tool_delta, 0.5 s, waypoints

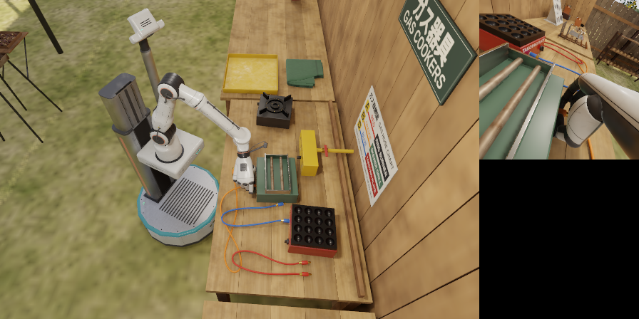R 47 1365 847, 23 97 -3, -14 0 -99, 2, tips 21 49 153, 26 81 156, 9 64 89, -14 61 79, -31 60 72. Base. Camera 2212, -2 80 60, 100 2 0

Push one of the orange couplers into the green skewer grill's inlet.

R507500501500502500498t507517493i503483491m500500500r500500500l501500500 B500500500
